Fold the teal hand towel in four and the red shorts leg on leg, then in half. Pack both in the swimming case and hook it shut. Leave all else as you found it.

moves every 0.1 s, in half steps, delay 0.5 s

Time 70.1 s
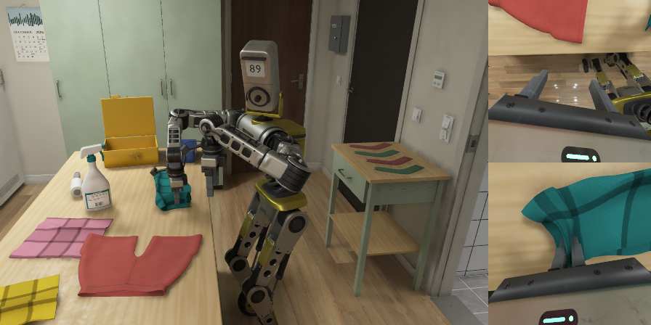C522 R432683590498600506473493596008e427612658 L476636521500600500512500599080e537611497

R496470522492498498500
R495470524492498498500e500482541
R493470525493500497500
R492472529491500496500
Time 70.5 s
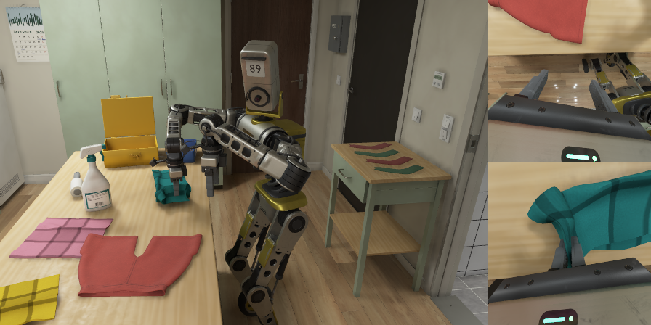C522 R431675594499600502473498596008e426609665 L476635521500600500512500599080e537611497

R492474533491498496500
R493474535489498496500
R490474539488498498500
R488474542488498498500
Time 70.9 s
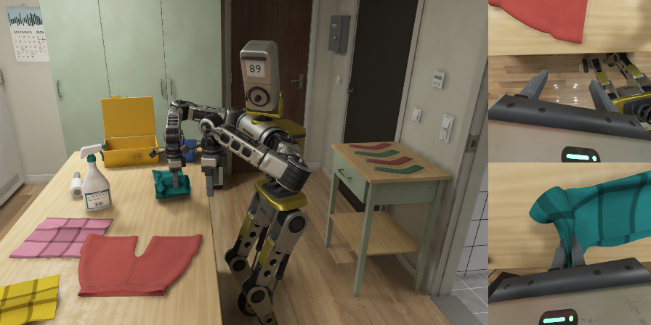C522 R430668599501600497473503596008e426605673 L476635521500600500512500599080e537611497

R489476545487498495500
R489478547487498495500
R487478548485498495500
R489480547487498495500
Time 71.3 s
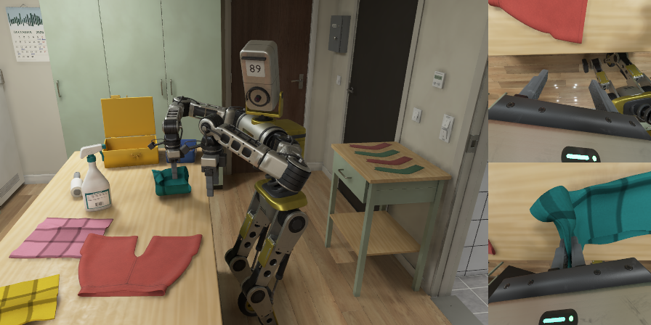C522 R428662606503599489472512595008e427605686 L476635521500600500512500599080e537611497

R492488529493498497500
hold
hold
hold
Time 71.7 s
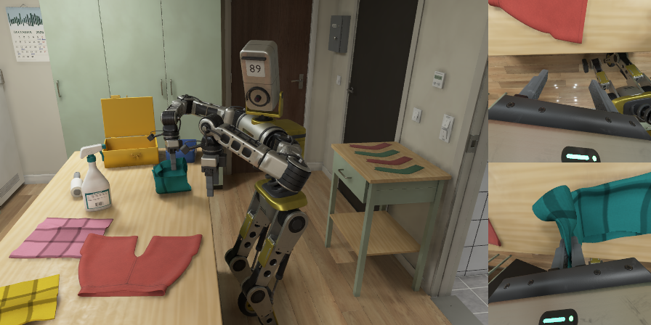C522 R425656616506598479471522593008e431607702 L476635521500600500512500599080e537611497

R500500500498500500500
hold
hold
R496504520492500498500
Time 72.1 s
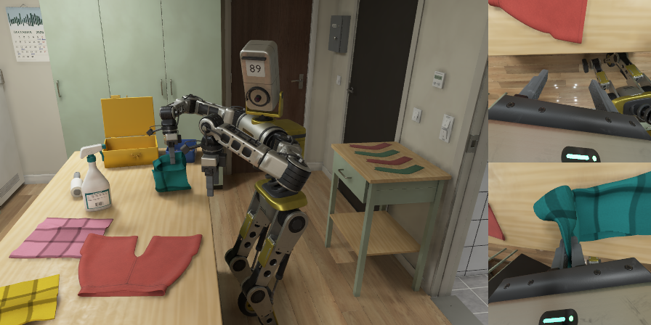C522 R424654622508596474471527592008e433608706 L476635521500600500512500599080e537611497

R490506539487500495500
R487508546485498495500
R487510544487498495500
R488510540487500495500
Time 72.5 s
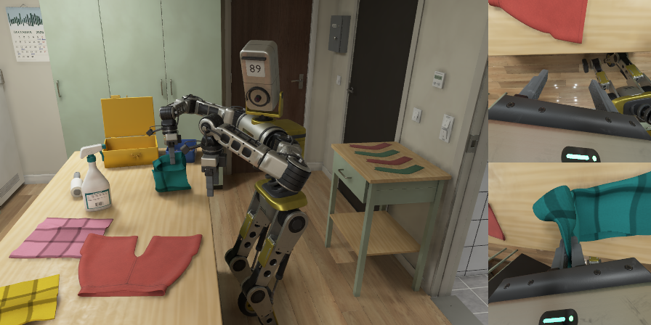C522 R424654622508596474471527592008e433608706 L476635521500600500512500599080e537611497

R490512539487498495500
R491512537487498495500
R489514535487500495500
R492514533489500496500
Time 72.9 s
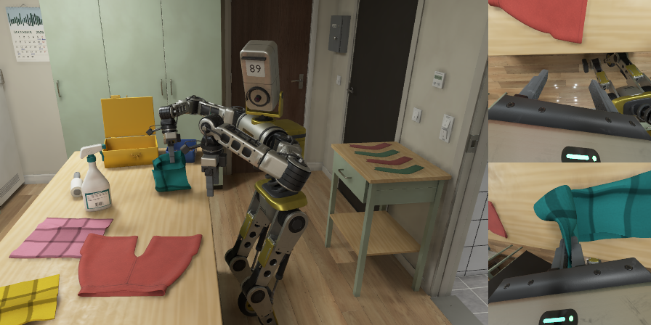C522 R422656630511593466471536589008e439613718 L476635521500600500512500599080e537611497

R492516529489500496500
R493516527489500496500
R493518527489500496500
R491520525488500498500
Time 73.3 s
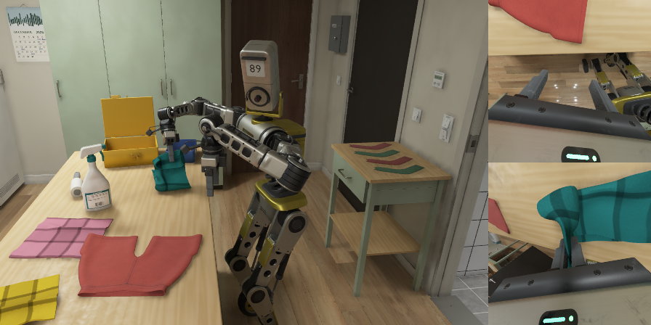C522 R420658638515589457472546584008e446616726 L476635521500600500512500599080e537611497

R493522525490500498500
R493524523491500496500
R494526521491500496500
R494526519491500496500
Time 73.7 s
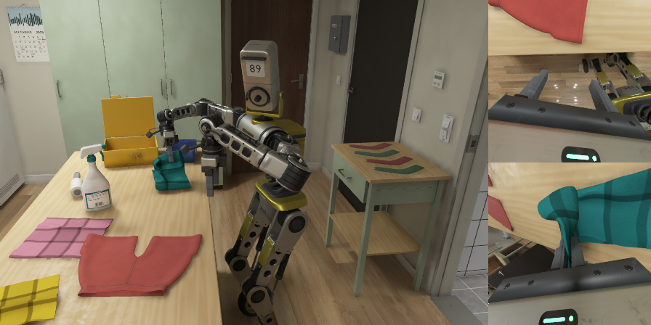C522 R418662645517584449473554580008e451619731 L476635521500600500512500599080e537611497

R494528519491500496500
R497530518490500498500
R497528514490500498500
R498516508
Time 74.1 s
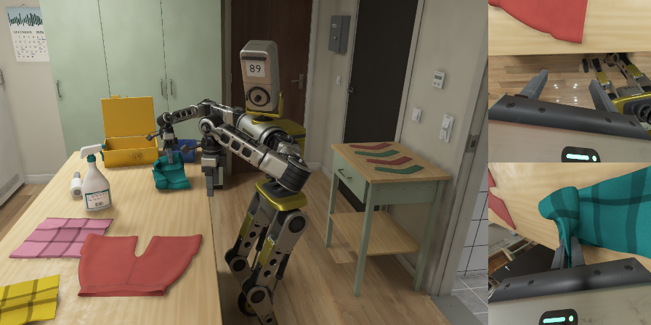C522 R416667650519580443475560576008e455620734 L476635521500600500512500599080e537611497

hold
hold
hold
hold
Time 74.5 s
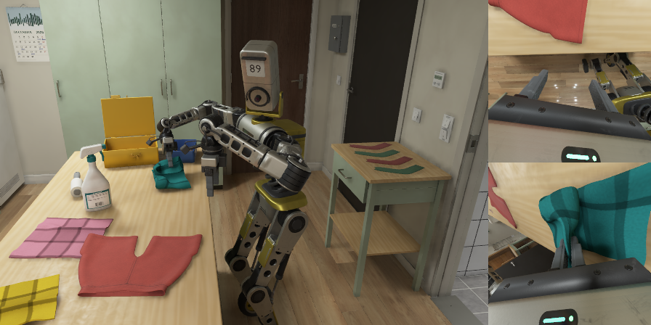C522 R415674654521575438476566571008e457622736 L476635521500600500512500599080e537611497

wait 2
R497500506
R495502513502502500500
R497502518
R497500516502502500500
R497502516
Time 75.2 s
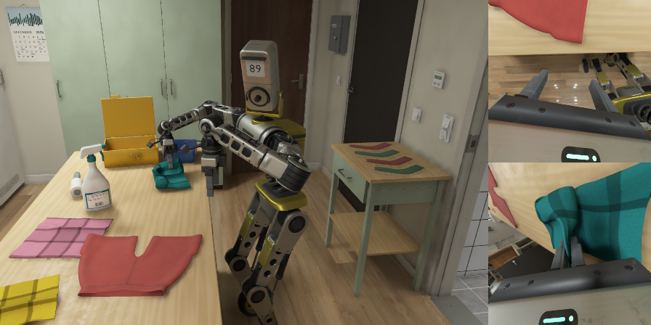C522 R415675655521574437476567571008e457622736 L476635521500600500512500599080e537611497

R497502516502500500500
R498500510502500500500
hold
hold
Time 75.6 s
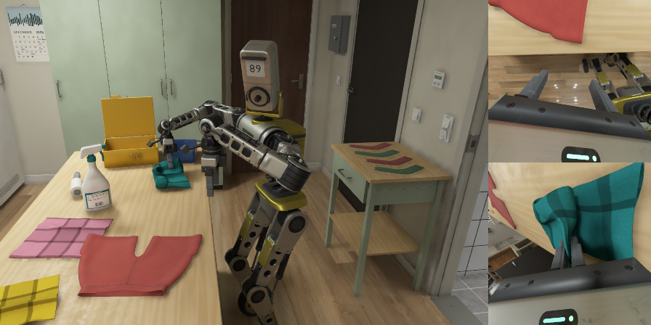C522 R414675658520576438477565572008e458622737 L476635521500600500512500599080e537611497

hold
hold
hold
hold
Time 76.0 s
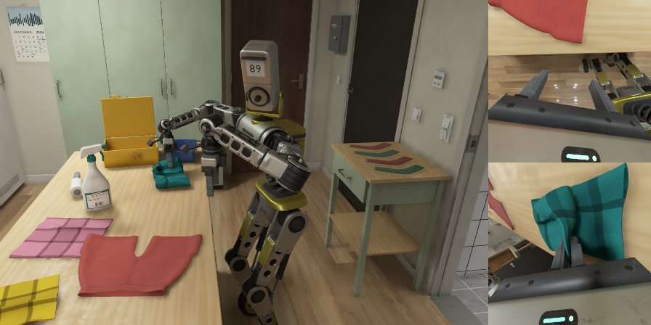C522 R414675660519577439477564573008e459622737 L476635521500600500512500599080e537611497

R500500500500500500507
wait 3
R500500500500500500515
R500500502
hold
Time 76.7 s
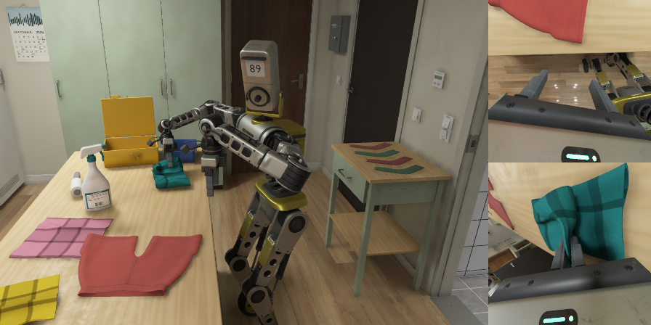C522 R414675660519577439477564573015e459622737 L476635521500600500512500599080e537611497

hold
R500498500500500500515
R500498502
R499498504500500500515
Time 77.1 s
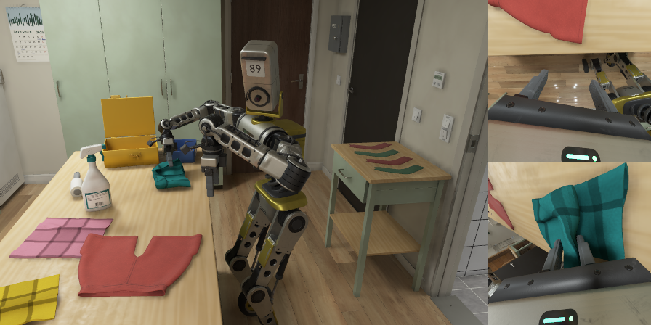C522 R414675660519577439477564573030e459622737 L476635521500600500512500599080e537611497

hold
R499498506502500500500
R498498512504502501500
R494496519506502501500
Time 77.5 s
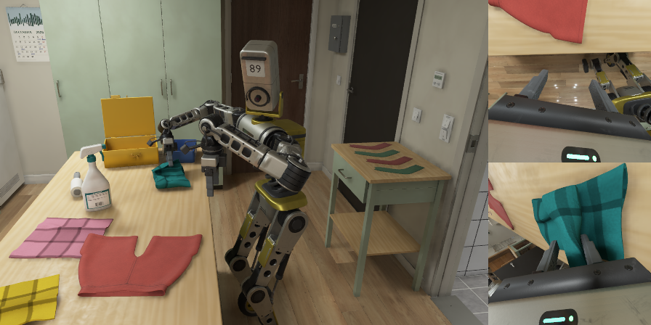C522 R414675660519577439477564573045e459622737 L476635521500600500512500599080e537611497

R493496527509502504500
R492496533513502505500
R491494537517502505500
R488492540519504506500
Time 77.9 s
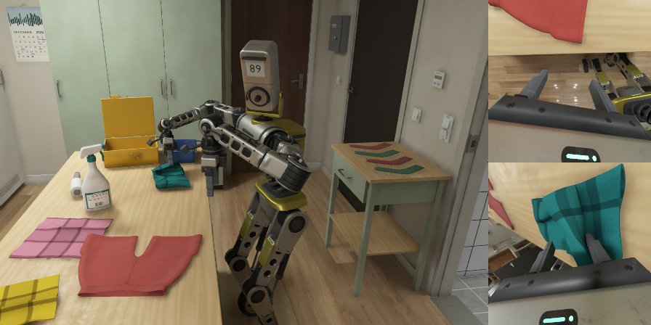C522 R413675661519577439477564574060e460621738 L476635521500600500512500599080e537611497

R488492540519504506500
R490492539521504506500
R491492535522504504500
R493490527520504504500
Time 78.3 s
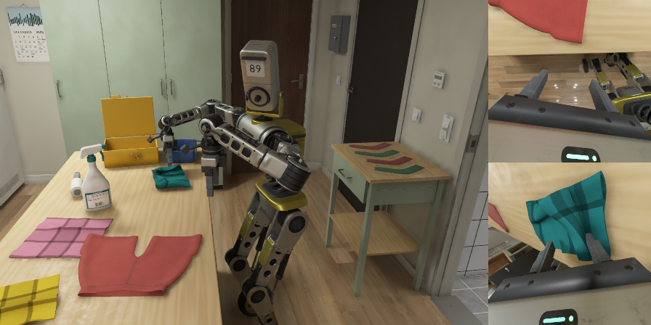C522 R412674668516582446476557579060e462620739 L476635521500600500512500599080e537611497

R494488519519504506500
R498486512520504504500
R501484506518504503500
R502478502516504503500
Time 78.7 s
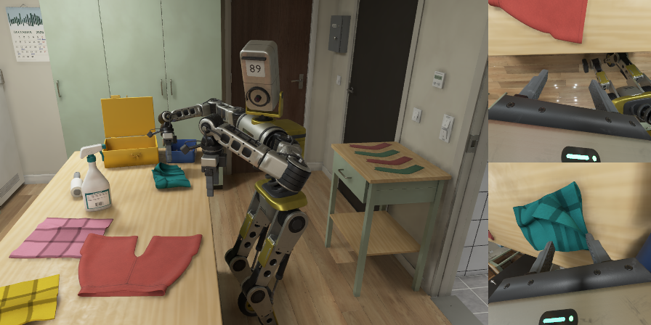C522 R409672677511591459477543587060e463620740 L476635521500600500512500599080e537611497

R504472503516504503500
R507466503516504503500
R508460502516504503500e491486494 Le500500502
R510458502516504503500
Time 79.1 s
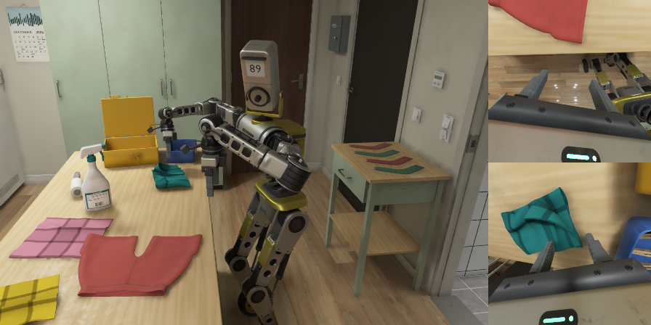C522 R408669680507596472478529593060e462619739 L476635521500600500512500599080e537611497

R510454502516504503500
R512452502516504501500
R512448502516504501500
R512460502512504502500
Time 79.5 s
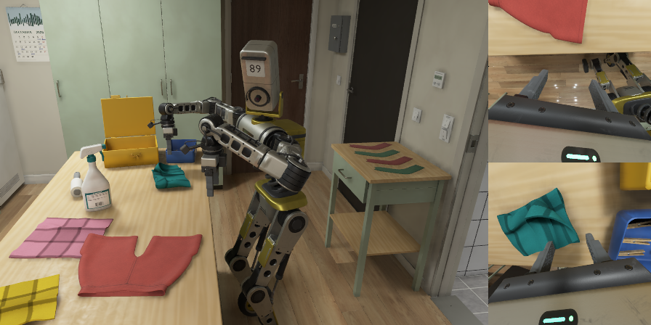C522 R409662681503599484481517597060e460617738 L476635521500600500512500599080e537611497

R506482501506502501500
hold
hold
hold
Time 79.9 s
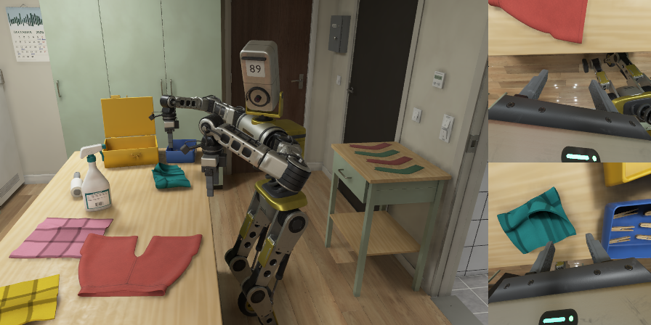C522 R412652682501600496484504599060e457615736 L476635521500600500512500599080e537611497

hold
R499510461508498502488
R496520424516494503476
R496524414518492503500
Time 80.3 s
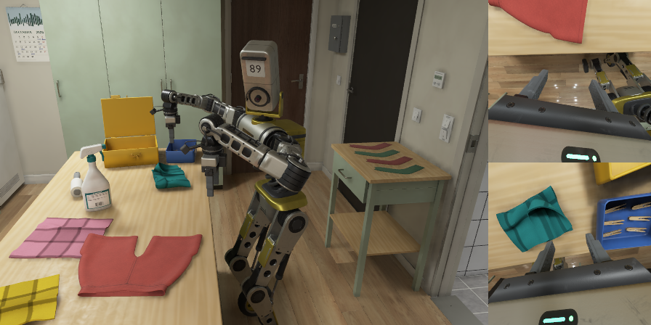C522 R413648682500600500485500599060e456614735 L476635521500600500512500599080e537611497

R497524420518494503488
R498526428518494503500
R497528434518494503488e451482429
R497528442516494503500e462470434
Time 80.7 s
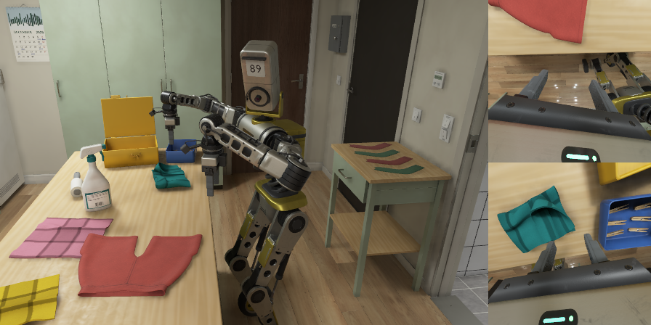C522 R413650674499600506483494598036e450613730 L476635521500600500512500599080e537611497

R497526453515496505488e469476439
R497528465517496505500e474486444
R495532475517496505500e480484447
R493534484517496505500e484490456
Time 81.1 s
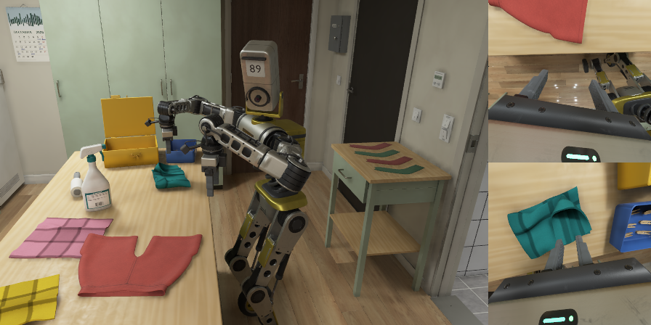C522 R412656657496598520478479595012e437611714 L476635521500600500512500599080e537611497

R494536491518496503500e486494457
R495544495520498504500e487494453
R495546495519498506500e487502453
R495542495519496506500
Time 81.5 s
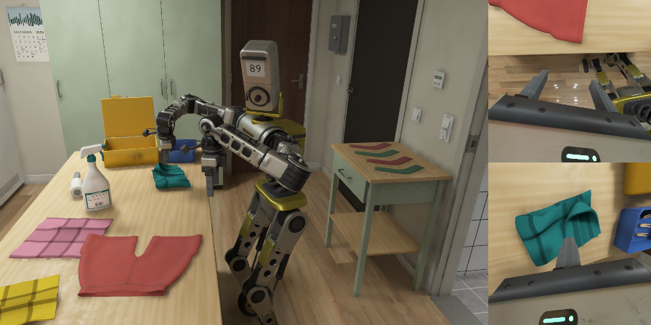C522 R411663649491594533476466591000e431606701 L476636521500600500512500599080e537611497

R495540495517498505500
R494532497511498504500
R496524499507498503500
R497514504
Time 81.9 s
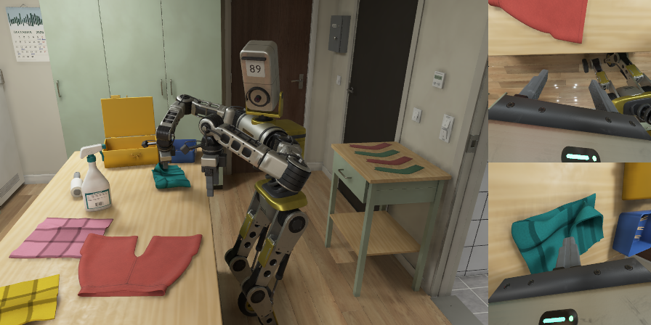C522 R410672647487588546476452584000e428605691 L476635521500600500512500599080e537611497

R496508509
R494504519
R495504526
R495502527
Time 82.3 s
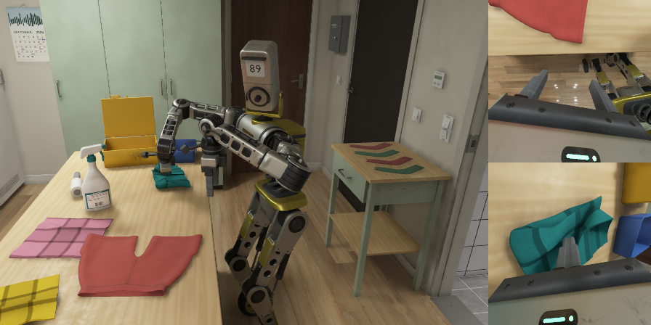C522 R409679647484582555477443579000e426609684 L476635521500600500512500599080e537611497

R495502526
R493500523496500497500
R494498521491500496500
R496496520485500495500
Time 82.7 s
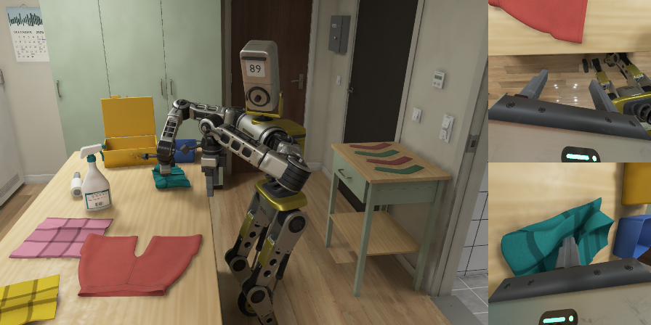C522 R408680650483582555477443579000e427610687 L476635521500600500512500599080e537611497

R496496520481500494500
R496496520477500493500
R494496519477500493500
R494494521477500493500
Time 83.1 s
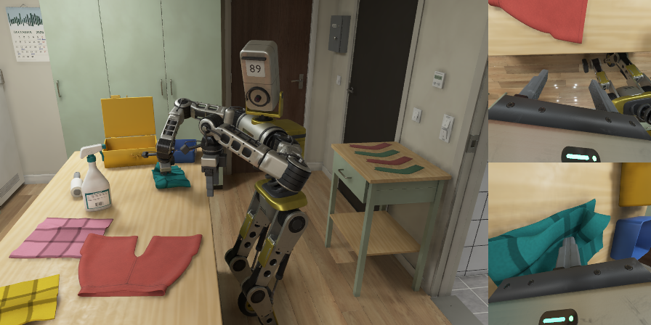C522 R406680656485584552476446580000e428609694 L476635521500600500512500599080e537611497

R495494524477500493500
R495492526477500493500
R495492526475500493500
R495492526477500493500
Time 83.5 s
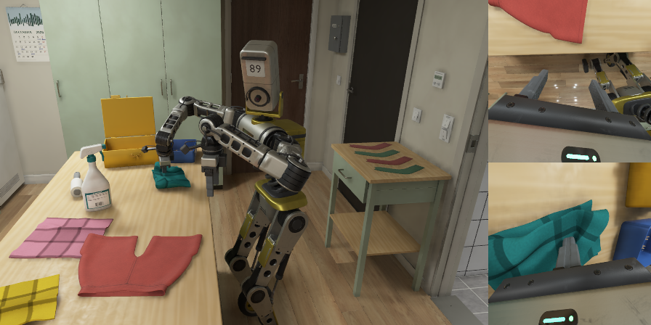C522 R405679660489592537474461588000e432609706 L476635521500600500512500599080e537611497

R493492527479500494500
R492496533479500494500
R490498539481500494500
R490498541483500495500
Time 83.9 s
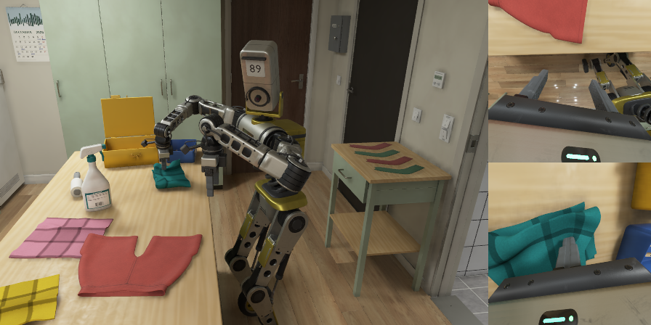C522 R404678665494598520472480594000e439611718 L476635521500600500512500599080e537611497

R490498541485500495500
R493498535489500496500
R495496526492500498500
R497490516496502499500
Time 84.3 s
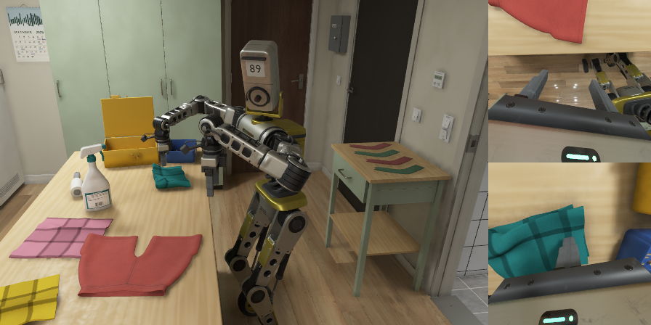C522 R402677673499600504471496596000e447613727 L476635521500600500512500599080e537611497

R500482510
R503472507
R505462505502502500500
R507452505504504501500
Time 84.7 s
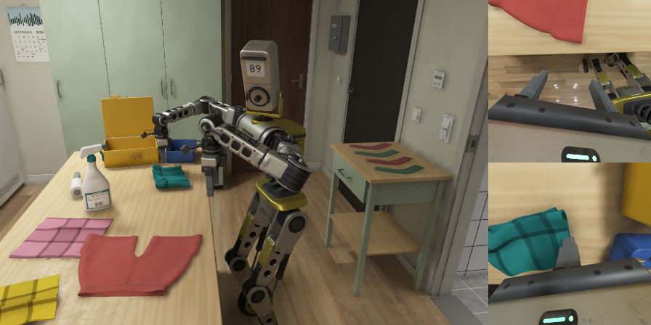C522 R401676680501600494471506596000e453615732 L476635521500600500512500599080e537611497

R509444504506504501500
R511438504508504502500
R512440502510506502500
R506462501e497484495
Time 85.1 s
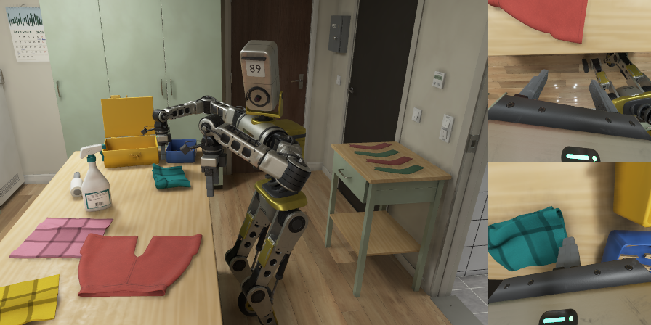C522 R401670682501600494473506596000e454615733 L476635521500600500512500599080e537611497

hold
R500500500
hold
hold
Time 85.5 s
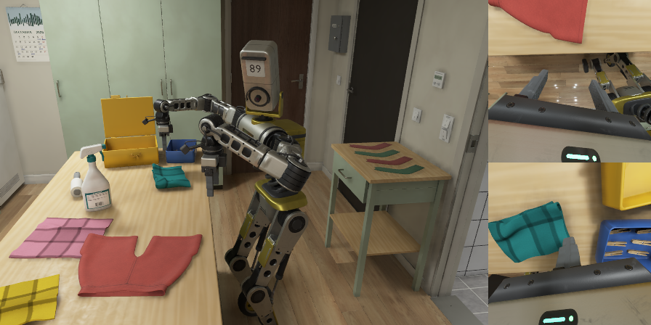C522 R404657683500600499476501597000e454612733 L476635521500600500512500599080e537611497

B500500504
B500500511
B500500519
B499500526
L502500498 B499500533
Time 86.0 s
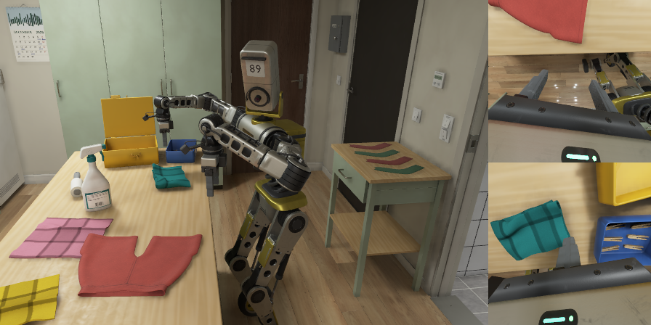C522 R404655683500600500477500597000e454611733 L476635521500600500512500599080e537611497

R500500498 B499500540
B499500546
B498500553
B498500559
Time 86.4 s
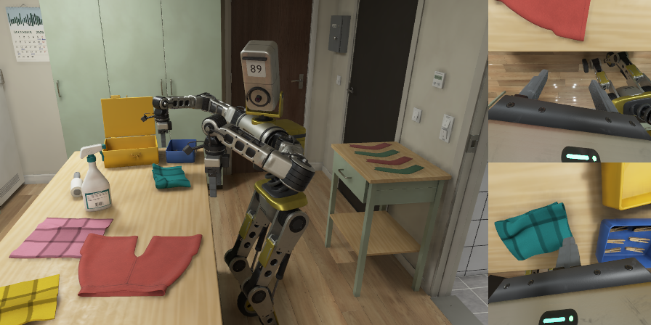C522 R402655678500600500472500596000e449611729 L481635518500600500508500600080e544611497

B498500563
B498500568
L500500500 B498500572
R500500498 L502500500 B498500575
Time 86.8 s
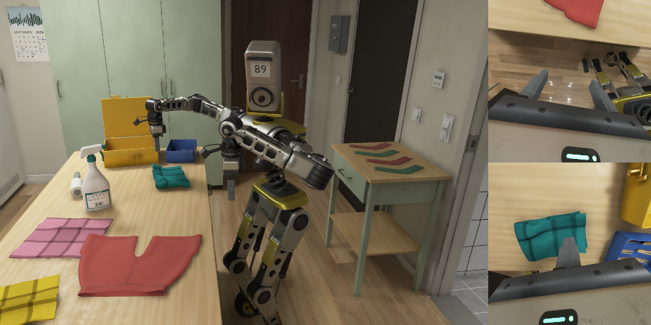C522 R397655660500600500460500592000e436611717 L496635513500600500495500600080e563611501

B498499578
B498499580
B498500581
B498500582
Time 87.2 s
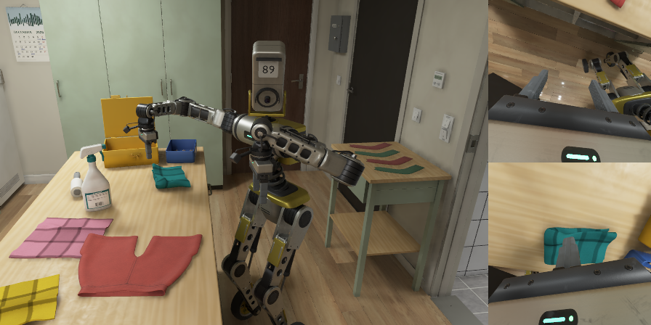C522 R394656633500600500443500582000e420611695 L521635509500600500475500597080e590611511

L502500500500498500500 B498500582
L500500500 B498500580
B498500579
B498500577
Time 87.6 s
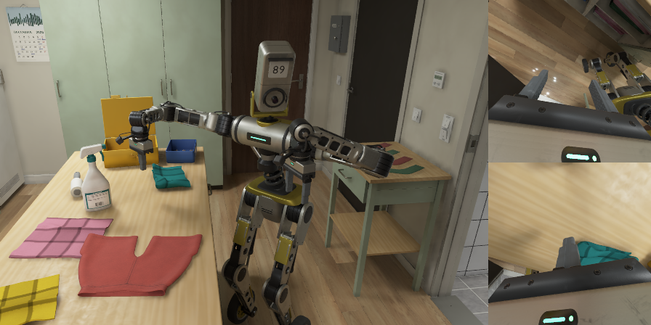C522 R397656600500600500424500566000e407611666 L550635510500600500452500588080e617611529

B498500574
B498500569
B498500565
B498500561
